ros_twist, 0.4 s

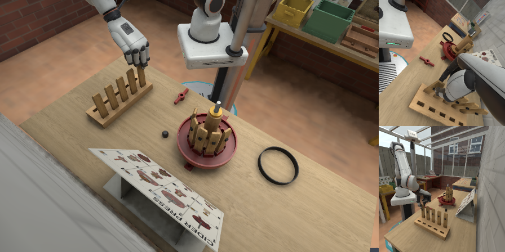R 410 215 173, 0 0 -100, -68 74 0, 7, tips 21 45 176, 22 87 178, 9 62 105, -14 57 94, -30 56 85. Base. Camera 383 941 783, -18 -51 -84, -98 20 8

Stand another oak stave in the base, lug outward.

twist: {linear: {x: 0.000, y: 0.001, z: -0.006}, angular: {x: 0.00, y: 0.00, z: 0.00}}
gripper: {position: 0.000}
thumb: {thumb_x: 0.000, thumb_y: 0.006, thumb_z: 0.000}
index: {index_x: 0.004, index_y: -0.017, index_z: 0.001}
middle: {middle_x: 0.000, middle_y: 0.000, middle_z: 0.000}
ring: {ring_x: 0.000, ring_y: 0.000, ring_z: 0.000}
little: {little_x: 0.000, little_y: 0.000, little_z: 0.000}
cmd_vel: {linear: {x: 0.000, y: 0.000}, angular: {z: 0.000}}
